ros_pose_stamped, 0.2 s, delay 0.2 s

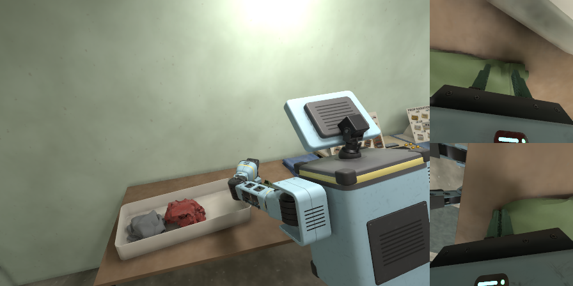R 298 21 15, 0 0 -100, 87 49 0, 4. L 597 141 45, 0 0 -100, 97 24 0, 46. Base. Camera -428 635 906, 89 -23 -40, -29 -95 -9
right_pose: {position: {x: 0.2979, y: 0.0214, z: 0.0150}, orientation: {x: -0.505, y: -0.863, z: -0.001, w: 0.002}}
right_gripper: {position: 0.0043}
left_pose: {position: {x: 0.5973, y: 0.1411, z: 0.0448}, orientation: {x: -0.616, y: -0.787, z: 0.000, w: 0.000}}
left_gripper: {position: 0.0463}
base: {forward: 0.0000, left: 0.0000, turn_left: 0.000}

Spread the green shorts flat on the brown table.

right_pose: {position: {x: 0.2984, y: 0.0213, z: 0.0131}, orientation: {x: -0.505, y: -0.863, z: 0.000, w: 0.001}}
right_gripper: {position: 0.0000}
left_pose: {position: {x: 0.6039, y: 0.1298, z: 0.0451}, orientation: {x: -0.616, y: -0.787, z: 0.001, w: 0.001}}
base: {forward: -0.0001, left: 0.0000, turn_left: 0.000}
